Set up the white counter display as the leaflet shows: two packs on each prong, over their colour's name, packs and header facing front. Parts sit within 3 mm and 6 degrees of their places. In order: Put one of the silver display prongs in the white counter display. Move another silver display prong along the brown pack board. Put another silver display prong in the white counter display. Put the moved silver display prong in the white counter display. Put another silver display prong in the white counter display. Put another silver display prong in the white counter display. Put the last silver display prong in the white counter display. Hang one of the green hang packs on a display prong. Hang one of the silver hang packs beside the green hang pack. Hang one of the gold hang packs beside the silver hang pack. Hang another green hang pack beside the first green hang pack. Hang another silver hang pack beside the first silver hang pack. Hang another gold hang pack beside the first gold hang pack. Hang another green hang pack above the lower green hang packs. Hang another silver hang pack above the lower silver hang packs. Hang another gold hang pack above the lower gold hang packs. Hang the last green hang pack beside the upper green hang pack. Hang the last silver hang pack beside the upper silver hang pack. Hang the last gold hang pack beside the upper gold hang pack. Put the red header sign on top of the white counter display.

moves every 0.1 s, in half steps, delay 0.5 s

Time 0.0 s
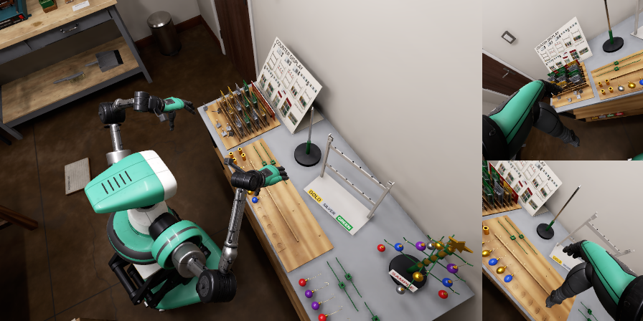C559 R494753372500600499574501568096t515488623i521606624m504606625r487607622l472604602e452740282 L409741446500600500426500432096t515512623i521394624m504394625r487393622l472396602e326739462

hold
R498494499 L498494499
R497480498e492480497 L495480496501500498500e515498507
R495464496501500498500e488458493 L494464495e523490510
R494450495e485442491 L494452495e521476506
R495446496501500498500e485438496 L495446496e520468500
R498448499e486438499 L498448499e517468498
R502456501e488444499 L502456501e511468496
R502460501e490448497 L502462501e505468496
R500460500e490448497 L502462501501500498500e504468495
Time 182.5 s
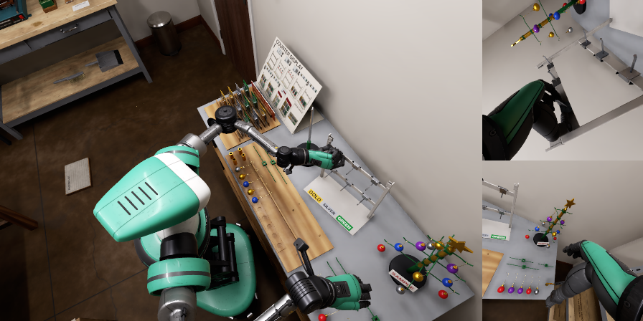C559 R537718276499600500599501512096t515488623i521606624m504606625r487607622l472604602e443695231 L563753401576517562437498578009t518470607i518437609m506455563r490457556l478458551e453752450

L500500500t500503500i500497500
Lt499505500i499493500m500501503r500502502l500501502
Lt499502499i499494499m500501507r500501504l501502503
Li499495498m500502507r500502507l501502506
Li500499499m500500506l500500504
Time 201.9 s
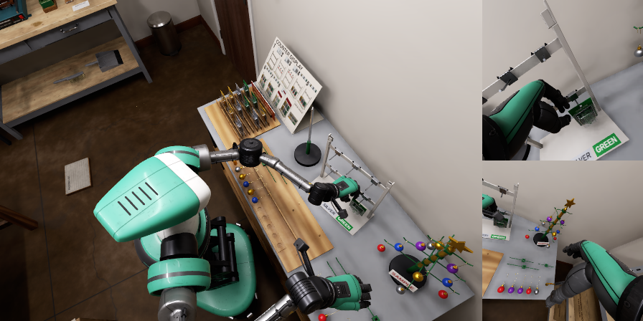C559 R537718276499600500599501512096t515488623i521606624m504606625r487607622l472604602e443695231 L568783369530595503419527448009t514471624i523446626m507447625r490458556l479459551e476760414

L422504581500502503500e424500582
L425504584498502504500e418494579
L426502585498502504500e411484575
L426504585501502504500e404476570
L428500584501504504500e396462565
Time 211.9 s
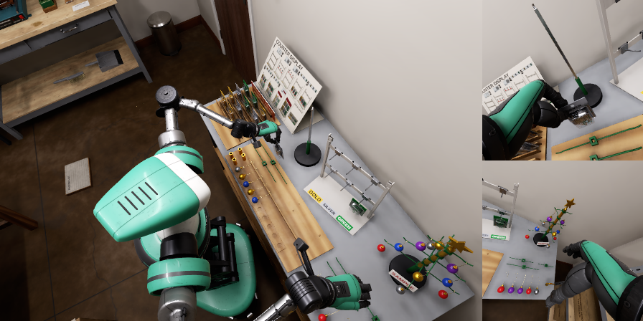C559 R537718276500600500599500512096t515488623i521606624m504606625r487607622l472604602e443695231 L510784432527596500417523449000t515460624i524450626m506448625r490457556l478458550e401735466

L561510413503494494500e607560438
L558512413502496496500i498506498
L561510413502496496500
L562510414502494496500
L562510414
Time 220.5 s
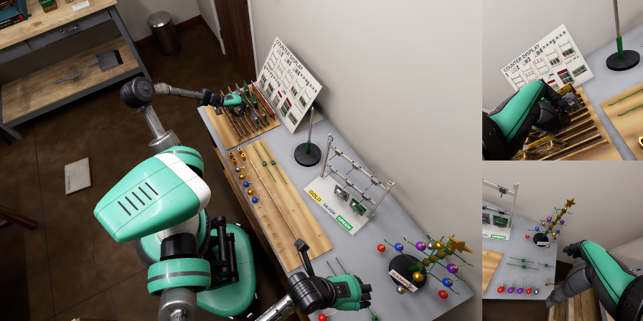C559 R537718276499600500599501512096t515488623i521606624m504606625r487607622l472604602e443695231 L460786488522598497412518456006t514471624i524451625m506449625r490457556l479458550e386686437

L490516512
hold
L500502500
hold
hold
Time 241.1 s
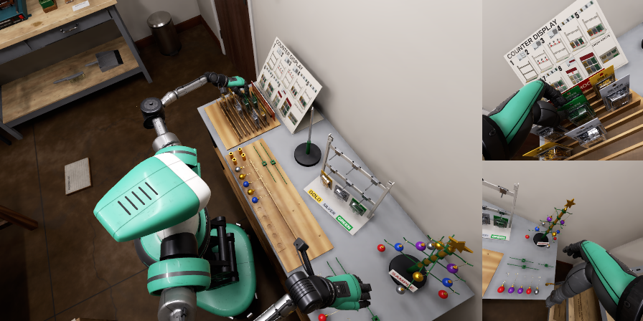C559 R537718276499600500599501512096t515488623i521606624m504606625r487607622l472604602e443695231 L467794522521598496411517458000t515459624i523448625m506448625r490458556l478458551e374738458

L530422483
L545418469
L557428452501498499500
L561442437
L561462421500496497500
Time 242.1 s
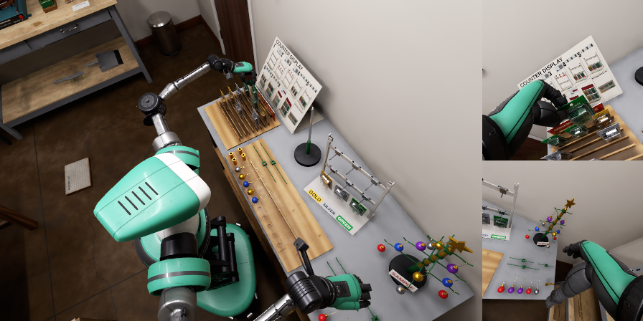C559 R537718276499600500599501512096t515488623i521606624m504606625r487607622l472604602e443695231 L483762507522597497412519456000t515459624i523448625m506448625r490458556l478458551e377730459

L544512401500496497500
L543514402500496497500
L543516402500496497500e540518520
L543516402500496497500e549526523
L541516404502496496500e562530522
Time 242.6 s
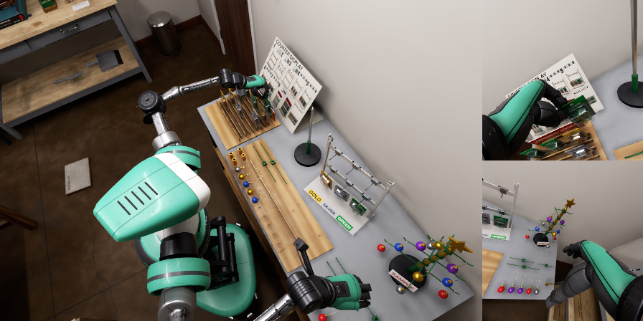C559 R537718276499600500599501512096t515488623i521606624m504606625r487607622l472604602e443695231 L497762481525597500414522454000t515459624i523448625m506448625r490458556l478458551e378728459

L541518404
L543518402500498497500
L543520402502496496500
L541520404502496496500
L544520404502496496500
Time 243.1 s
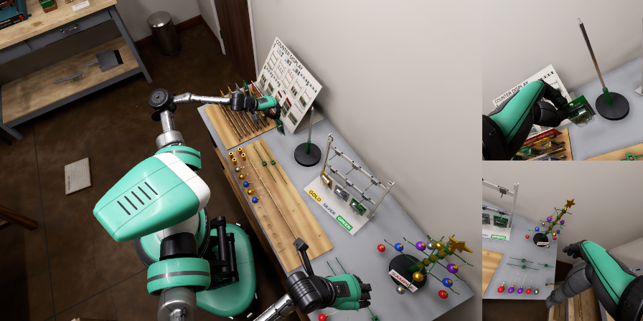C559 R537718276500600500599501512096t515488623i521606624m504606625r487607622l472604602e443695231 L508766454528596502417525450000t515459624i523448625m506448625r490458556l478458551e391733464

L546522405503496497500
L546522405501496499500
L546522405500496497500
L548522405502496496500e606538447
L550524407502496496500e601530438
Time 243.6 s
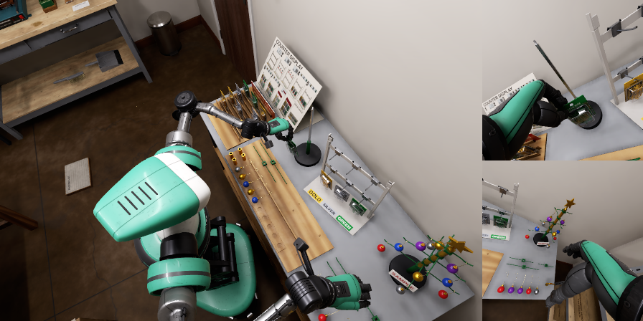C559 R537718276500600500599500512096t515488623i521606624m504606625r487607622l472604602e443694231 L520771427532595504420529448000t515459624i523448625m506448625r490458556l478458551e417745466

L554522408502496496500e593528432
L555524410502496496500e584524426
L557522411
L559522414502498496500
L562524417502496496500
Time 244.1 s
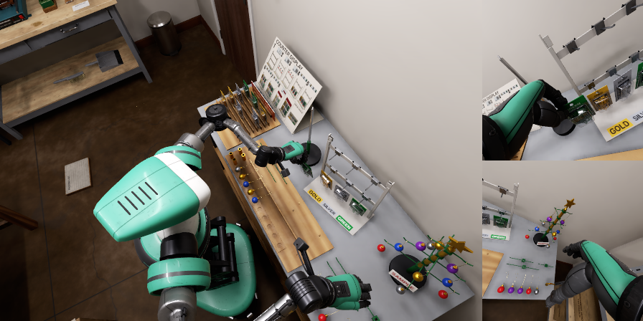C559 R537718276500600500599501512096t515488623i521606624m504606625r487607622l472604602e443695231 L534779399534594506423532445000t515459624i523448625m506448625r490458556l478458551e447757453

L565524417e554504411
L569524422500498497500e545498411
L569522433500498497500e538498415
L567520446499498496500e529496423
L560514468499498496500
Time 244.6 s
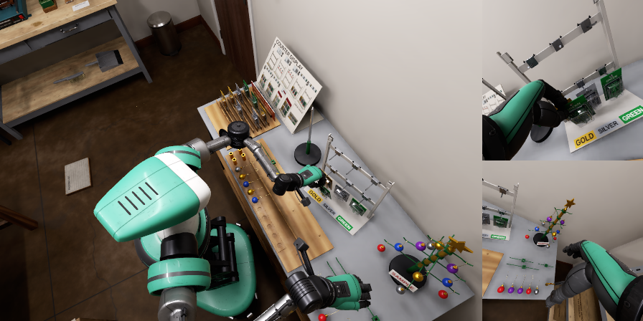C559 R537718276500600500599500512096t515488623i521606624m504606625r487607622l472604602e443695231 L549785377536593509425534443000t515459624i523448625m506448625r490458556l478458551e468763431

L553508489
L530504500500500497500
hold
L501500504
hold
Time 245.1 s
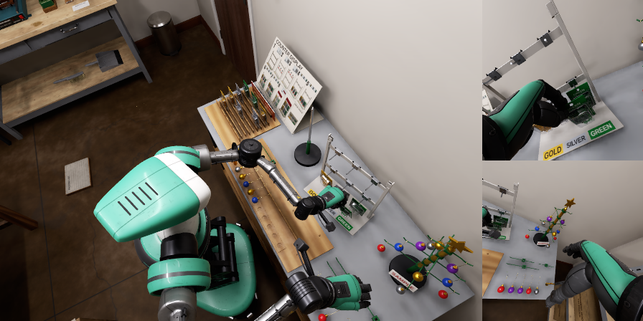C559 R537718276500600500599501512096t515488623i521606624m504606625r487607622l472604602e443695231 L568790360537592511428536441000t515459624i523448625m506448625r490458556l478458551e477761409

L501500504
L507500504
L512500507
hold
hold
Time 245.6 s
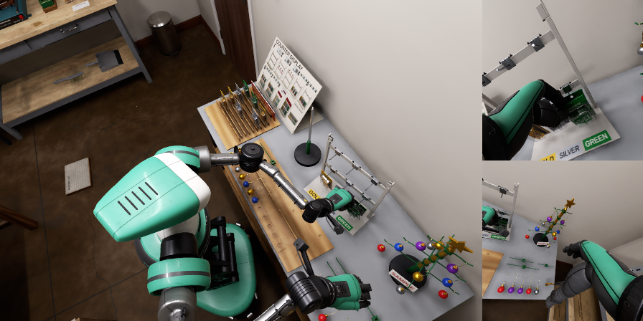C559 R537718276500600500599501512096t515488623i521606624m504606625r487607622l472604602e443695231 L570791360538592511428537441000t515459624i523448625m506448625r490458556l478458551e478761406

Lt500487495i499506498m499508496r500499500
hold
hold
L501500501
L507502504500502503500
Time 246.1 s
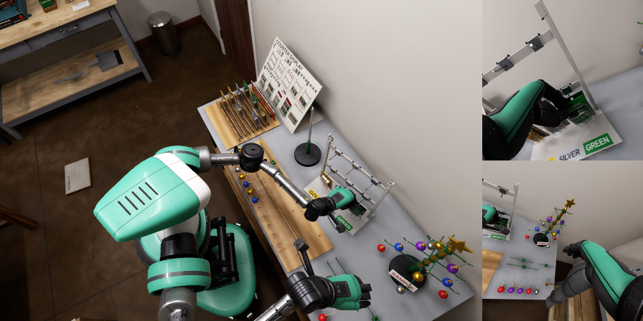C559 R537718276499600500599501512096t515488623i521606624m504606625r487607622l472604602e443695231 L572791361538592511428537441000t515459624i523448625m506448625r490458556l478458551e478761406

L512504510500504506500
L515502513
L514500512501500501500
L511500509
L511500509
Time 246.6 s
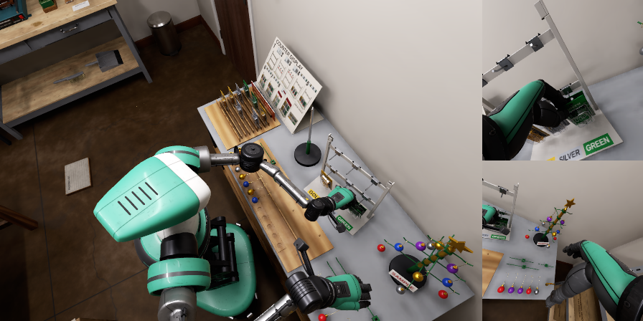C559 R537718276499600500599501512096t515488623i521606624m504606625r487607622l472604602e443695231 L573791362537592510427536442000t515459624i524448625m506448625r490457556l478458551e478761406

L510500507499500501500
L505500506497500503500
L504502504496500504500
L503502503494502505500
L503500503494506505500
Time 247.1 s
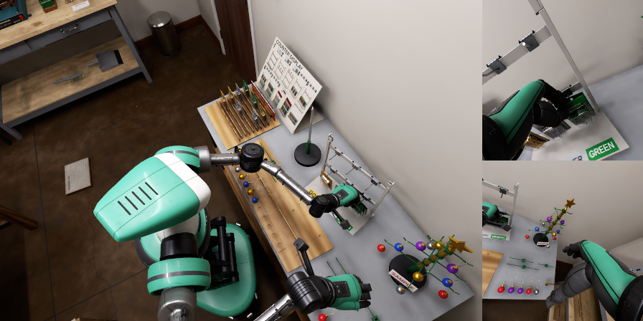C559 R537718276499600500599501512096t515488623i521606624m504606625r487607622l472604602e443695231 L576792365535593511426535443000t515459624i524448625m506448625r490457556l478458551e478760405

L503500503497510503500
L501500501499508501500
hold
hold
hold
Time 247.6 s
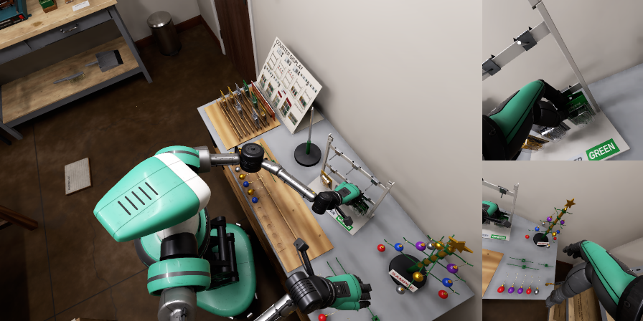C559 R537718276499600500599501512096t515488623i521606624m504606625r487607622l472604602e443695231 L578793366531595506423529443000t515459624i524448625m506448625r490457556l478458551e478760405

hold
hold
L500502500
hold
L500500500
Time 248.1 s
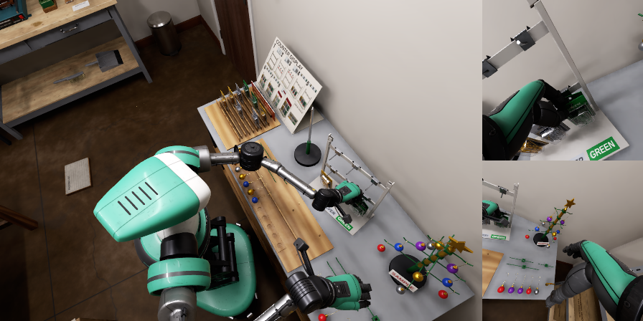C559 R537718276499600500599501512096t515488623i521606624m504606625r487607622l472604602e443695231 L578793366531595504421528445000t515459624i524448625m506448625r490457556l478458551e478760407

hold
hold
Lt500505500i500501500m500501500l501500500
Lt500507501i500501500m500501500
Lt501508501i500500499m500499500
Lt501511501i500499500m500499500
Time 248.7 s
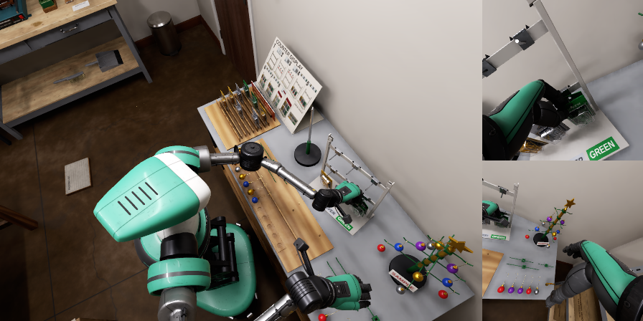C559 R537718276499600500599501512096t515488623i521606624m504606625r487607622l472604602e443695231 L578793366531595505421528445000t515459624i524448625m506448625r490457556l478458551e478760407

Lt499509501i500499500
Lt498509500
Lt497509500
Lt497509500
Lt498510499
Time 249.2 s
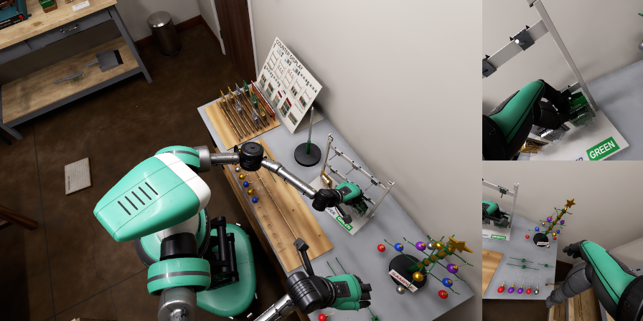C559 R537718276499600500599501512096t515488623i521606624m504606625r487607622l472604602e443695231 L578793366531595504421528445006t516469625i524448625m506448625r490457556l479458551e478760407

Lt499508499
hold
Lt500501500
hold
L499492501
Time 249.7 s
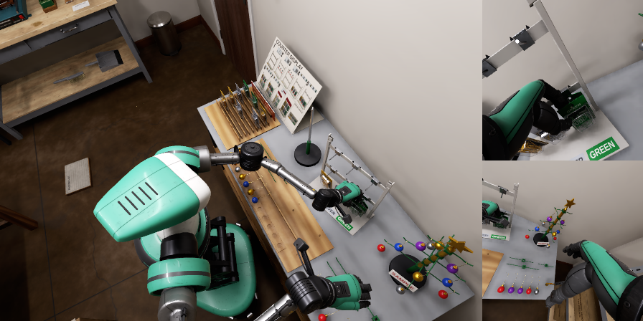C559 R537718276499600500599501512096t515488623i521606624m504606625r487607622l472604602e443695231 L578793366531595504421528445020t512483625i524447625m506448625r490457556l479458551e478760407

L497484500
L499472499
L499466499
L499474499
hold
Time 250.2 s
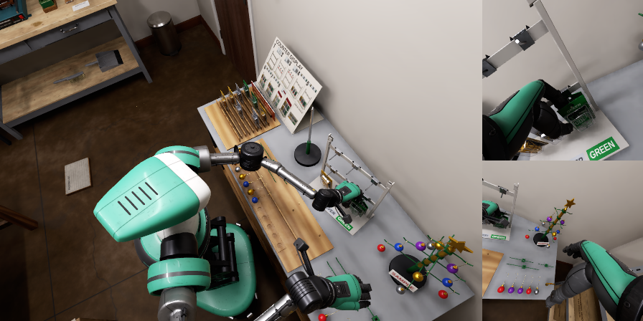C559 R537718276499600500599501512096t515488623i521606624m504606625r487607622l472604602e443695231 L578793366531595504421528445024t512487625i524447625m506448625r490457556l479458551e478760407

hold
hold
L499496496503498500500t503487500i500484500m500484500r500503510l500503508
L497494491507496499500t503493500i501480501m500480500l501503508
L496496487510494496500t503498500i500481500m500479500e505488482
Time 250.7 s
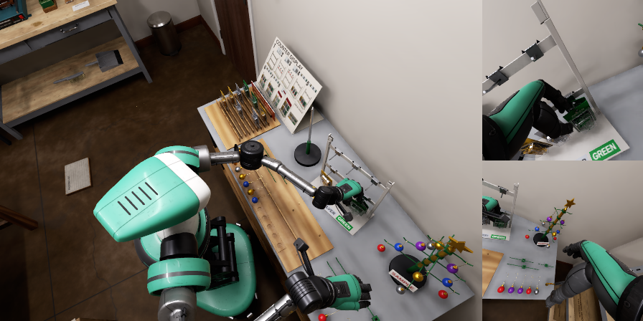C559 R537718276499600500599501512096t515488623i521606624m504606625r487607622l472604602e443695231 L578787365531595504421528445024t512487625i524447625m506448625r490457556l479458551e478758407

L496500484511494495500i500489500l500500502
L498502483513494496500l500500501
L498508483514492495500
L498508480514492495500
L496510481513494496500
L498512483513494496500
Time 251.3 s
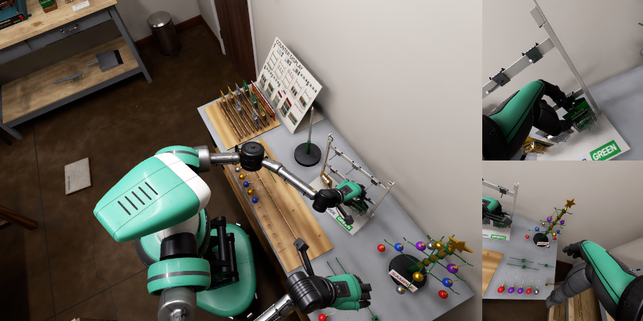C559 R537718276500600500599500512096t515488623i521606624m504606625r487607622l472604602e443694231 L577786363533594512424534444041t515482625i524426626m506425626r490460566l479461559e479756403

L498514486511494495500e501496469
L499512493510496493500e502492482
L500510500507498493500e502496493
L501510501506500495500
L501508501504500493500
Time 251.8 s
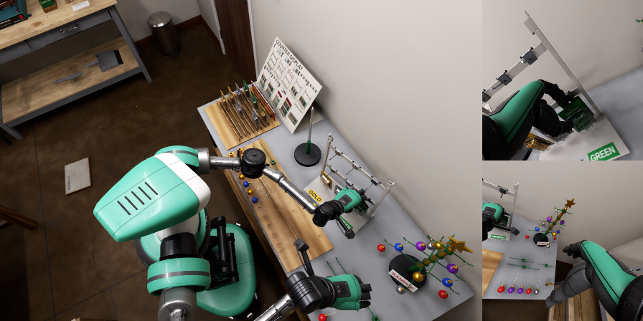C559 R537718276499600500599501512096t515488623i521606624m504606625r487607622l472604602e443694231 L577789359535590526429544445043t515482625i524424626m506424626r490460566l479461559e480756393

L504508504
L505506506501500499500
L507504507
L505502506
L506500503
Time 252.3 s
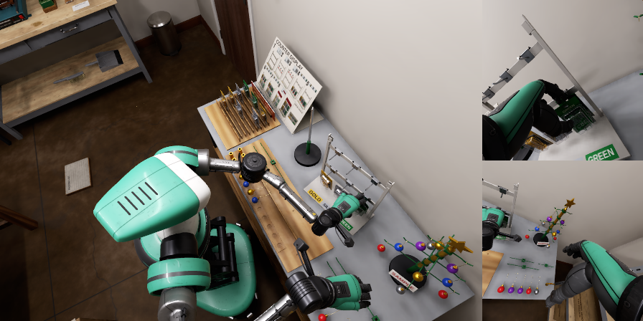C559 R537718276499600500599501512096t515488623i521606624m504606625r487607622l472604602e443695231 L577792359540585533433552447043t515483625i524424626m506424626r490460566l479461559e480756391

L504498502
L503498503
hold
hold
hold
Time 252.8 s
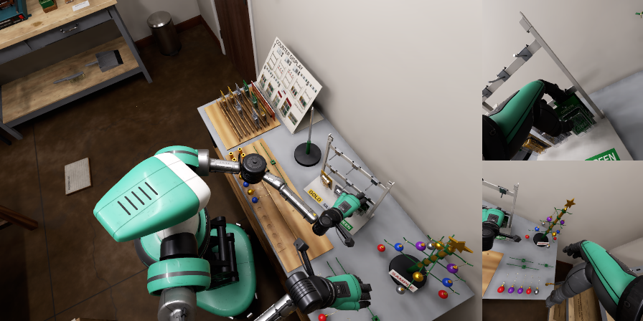C559 R537718276500600500599501512096t515488623i521606624m504606625r487607622l472604602e443695231 L579793360541585533434553447043t515483625i524424626m506424626r490460566l479461559e480756390

L497498500
L494494497
L490488493
L486484488
L477488481
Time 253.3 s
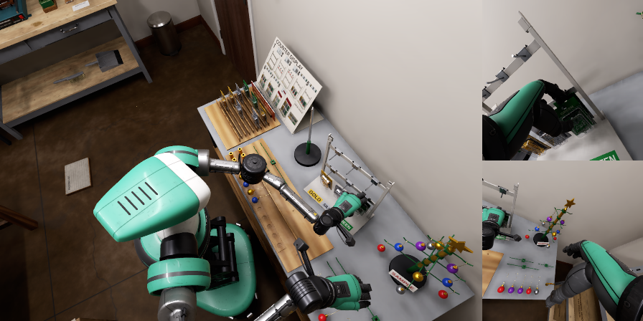C559 R537718276499600500599501512096t515488623i521606624m504606625r487607622l472604602e443695231 L579793360541585533434553447043t515483625i524424626m506424626r490460566l479461559e480756390

L471496478
L479504484
L492510494
L500512500
L507510504
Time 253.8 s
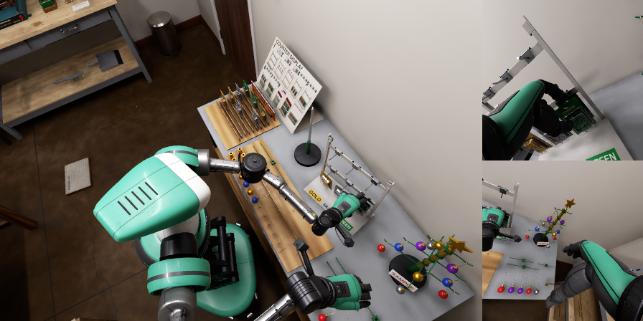C559 R537718276499600500599501512096t515488623i521606624m504606625r487607622l472604602e443695231 L576790358541585533434553447043t515483625i524424626m506424626r490460566l479461559e480756391

L507506504
L505502506
L504500504
L504500504
hold
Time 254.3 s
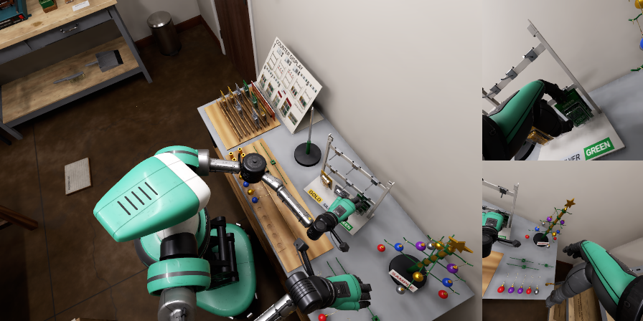C559 R537718276499600500599501512096t515488623i521606624m504606625r487607622l472604602e443695231 L574792356541585533434553447043t515483625i524424626m506424626r490460566l479461559e480757391

hold
hold
L500498500
L497496500
L494494497
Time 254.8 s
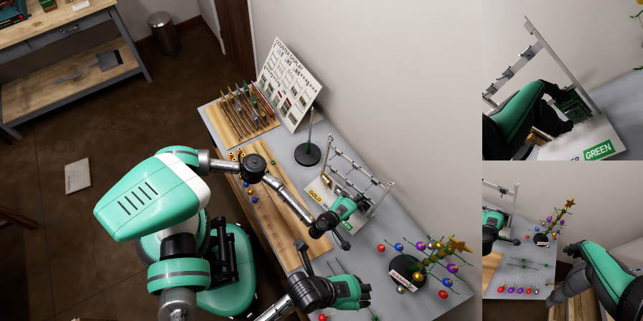C559 R537718276499600500599501512096t515488623i521606624m504606625r487607622l472604602e443695231 L575793357541585533434553447043t515483625i524424626m506424626r490460566l479461559e480757391

L489488491
L485482487
L488486493
L494494497
hold
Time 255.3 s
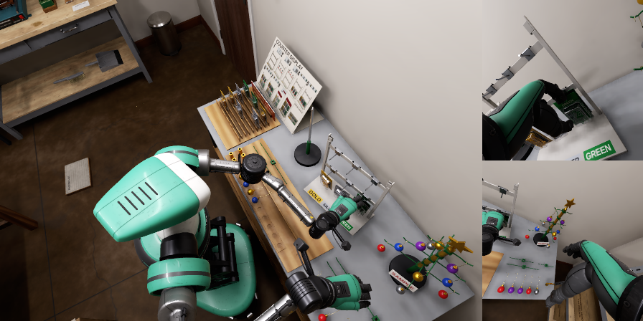C559 R537718276499600500599501512096t515488623i521606624m504606625r487607622l472604602e443695231 L575792357541585533434553447043t515483625i524424626m506424626r490460566l479461559e480757391

hold
hold
L492494497t500495500i500503500m500503500
L482490495t500489500i500509500m500509500e501492513
L466484507499502501500t500487500i500512500m500512500e502492537
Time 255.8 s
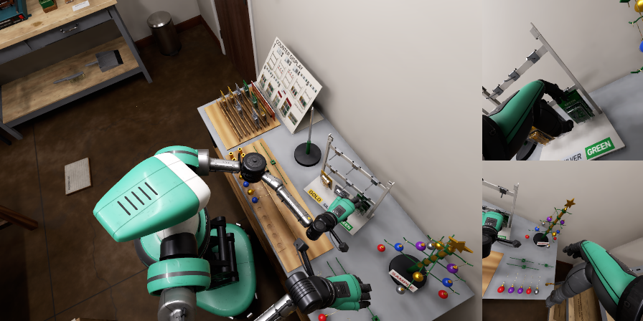C559 R537718276499600500599501512096t515488623i521606624m504606625r487607622l472604602e443695231 L572790355541585533434553447043t515483625i524424626m506424626r490460566l479461559e480757391

L451480524497502503500t500496499i500502499m500502499e498496562
L440482550496502504500t500492498i499504499m500504499r500500498l500500499
L437488573496504504500t500500499i500501500m500501500r500499500l500500501
L436492587t500496499i500504500m500504500r500500499l500500499
L436494590498502504500t501493498i500505499m500505498r500499498l500500498e461500608
L438496591497504506500t501488497i499506498m500506498r500500497l501500497e453494605
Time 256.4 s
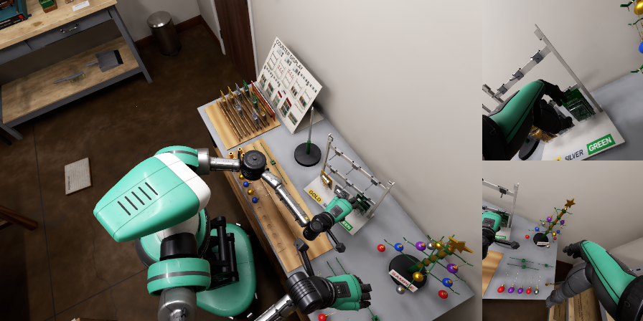C559 R537718276499600500599501512096t515488623i521606624m504606625r487607622l472604602e443694231 L565787356541586532433552447022t515471625i524434625m506433625r490460566l479461559e480755399

L439498593496504507500t499504502i500500501m500501501r500500501l500500501e442496601
L440498594496504507500t499505502i500498501m500498501e432496597
L440498594496504504500t500499500i500501500m500501500r499500500l500499500e423492591
L440498594496504504500t500502500i501500500m500499500r500500501l500500501e415488585
L440500591494504505500t500503501i500499501e405482580
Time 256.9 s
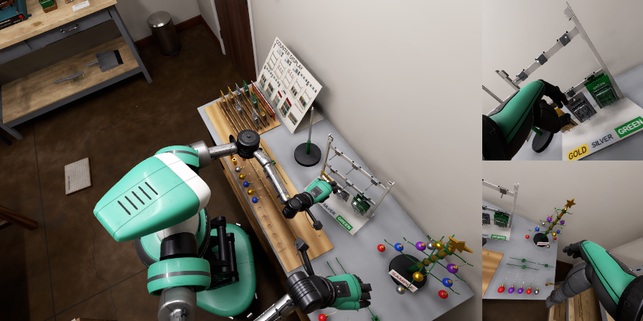C559 R537718276499600500599501512096t515488623i521606624m504606625r487607622l472604602e443695231 L550785376540587528430549448012t516465622i524438624m506438624r490459564l479461558e471756428

L440500591496504507500m500499501
L440498591496504507500
L440498591494504505500
L440498591496504504500
L439500590496504504500
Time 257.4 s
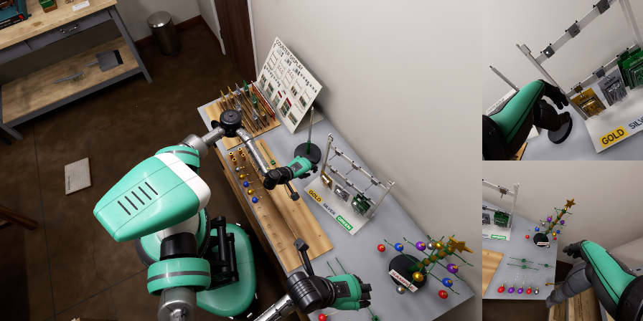C559 R537718276499600500599501512096t515488623i521606624m504606625r487607622l472604602e443695231 L534784401537590522426543449012t515466623i524439625m506438624r490460565l479461559e449754453

L439500590494504505500
L439500590494504505500
L438500589494506505500
L438498589493506504500e382460474
L438498589494504503500
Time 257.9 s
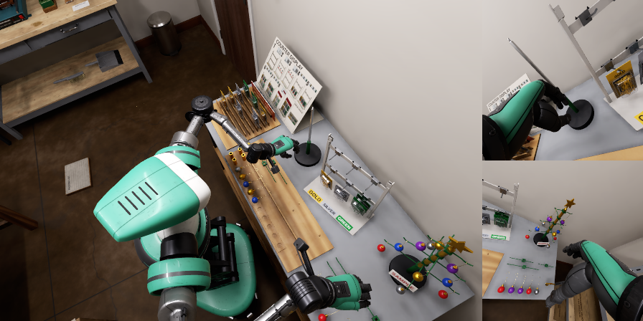C559 R537718276499600500599501512096t515488623i521606624m504606625r487607622l472604602e443695231 L517784429534593516421537450017t515469625i523437626m506438625r490460566l478461560e416745466

L438500589496504504500
L435502588494504505500
L436500587494504505500
L435500586496504504500
L435502586496504504500e464454462
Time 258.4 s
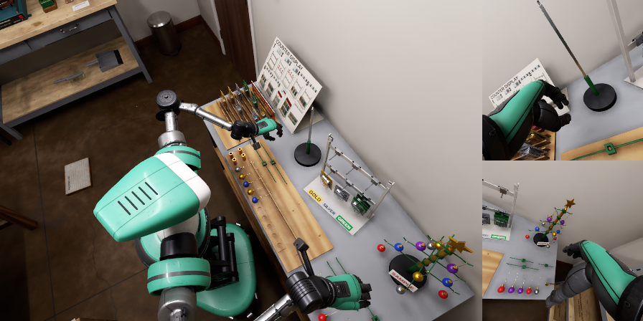C559 R537718276499600500599501512096t515488623i521606624m504606625r487607622l472604602e443694231 L500784453530595510418531452016t515469625i523437626m506438625r490460566l478461560e383733462

L435502586496504504500e478454468
L435500586496504504500e481476477
L433498590496504504500e474518486
L434502587494504503500
L434506581496506501500
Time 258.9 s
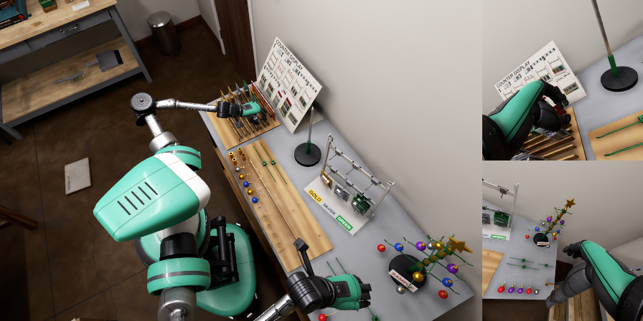C559 R537718276499600500599501512096t515488623i521606624m504606625r487607622l472604602e443695231 L484785475526596505415526454016t515469625i523437626m506438625r490460566l478461560e367722451

L438508577497506503500
L445510570498504504500
L456514555498502504500
L466516543497502503500
L479516528
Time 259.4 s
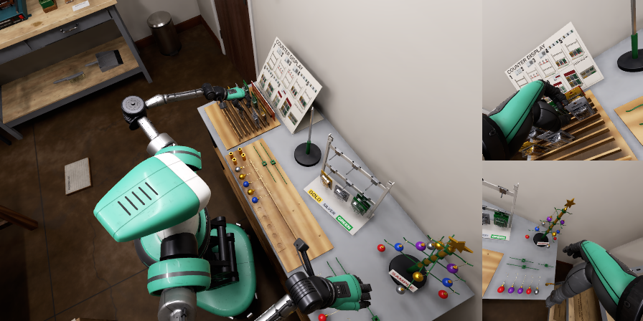C559 R537718276499600500599501512096t515488623i521606624m504606625r487607622l472604602e443695231 L466785498524597499413521456016t515469625i523437626m506438625r490460566l478461560e360728448

L490514512
L496508504
hold
hold
hold
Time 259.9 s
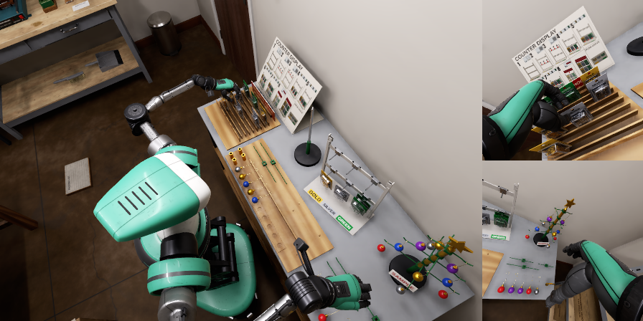C559 R537718276500600500599501512096t515488623i521606624m504606625r487607622l472604602e443695231 L453789514521598496411518458016t515469625i523437626m506438625r490460566l478461560e361736449

hold
L506504503
L513508505
L518512508
L520518509
L514522506
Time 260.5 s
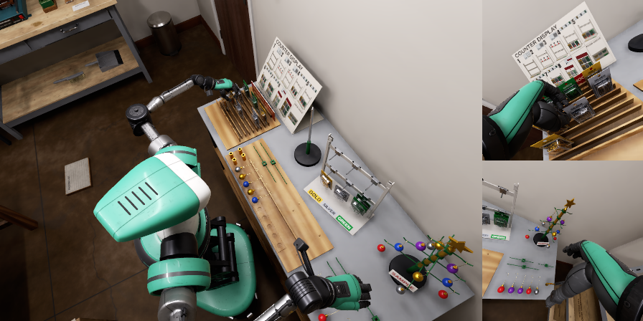C559 R537718276500600500599501512096t515488623i521606624m504606625r487607622l472604602e443695231 L452791515521598496411518458016t515469625i523437626m506438625r490460566l478461560e361736450

L508524503
L503522503
L500518500
L500510500
L500504500
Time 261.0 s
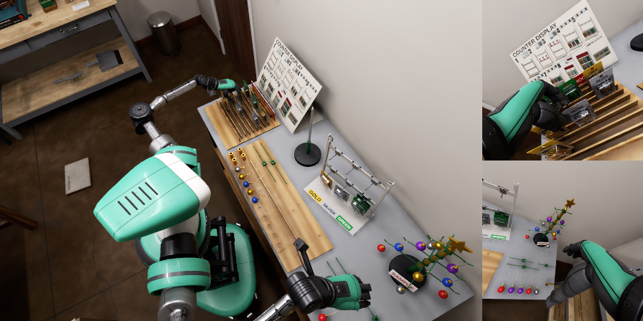C559 R537718276499600500599501512096t515488623i521606624m504606625r487607622l472604602e443695231 L456795517521598496411517459016t515469625i523437626m506438625r490460566l478461560e365738452

L500502500
hold
hold
hold
Lt500494500i500507500m500505500
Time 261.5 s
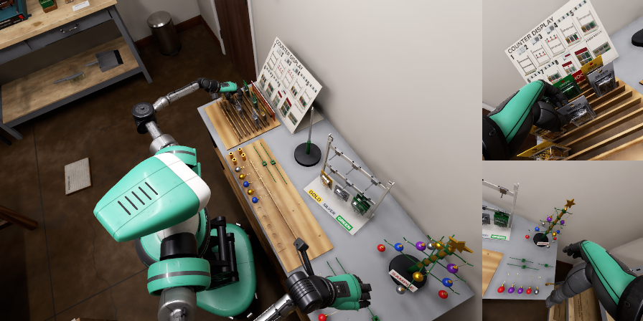C559 R537718276500600500599501512096t515488623i521606624m504606625r487607622l472604602e443695231 L457799517521598496411518458016t515469625i523437626m506438625r490460566l478461560e366739453

hold
Lt500494500i500507499m500505500
Lt500495500i500507499m500505500
Lt500495500i500506500m500505500
Lt500495500i500504500m500505500
Lt500496499i499502499m500501499
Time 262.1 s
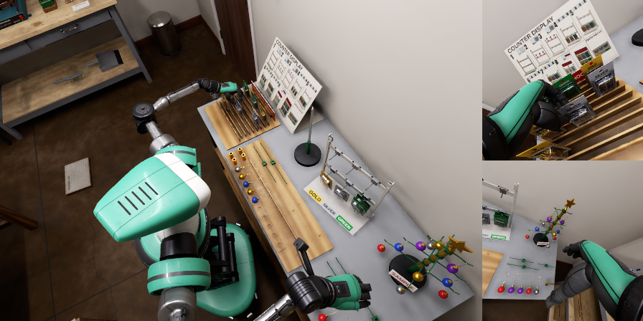C559 R537718276500600500599501512096t515488623i521606624m504606625r487607622l472604602e443695231 L457799517521598496411518458006t515464625i523443626m506442625r490460566l478461560e366739453

Lt501492496i498504497m500502498r500500498l500500498
Lt502485494i498505497m499504497r500500497l501500497
Li499506496
Li499508496m499506497r500500497l501499497
Lr500500497
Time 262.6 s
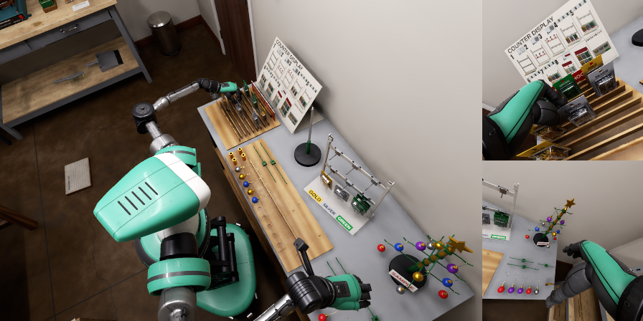C559 R537718276500600500599501512096t515488623i521606624m504606625r487607622l472604602e443695231 L457799517521598496411518458000t515461625i524448626m506447625r490460566l478461560e366739453

Li498508497r500500497l500500498
L500496500t501487495r500500497l500500498
L500494500
L500492500r500499497l500499498
L500490500
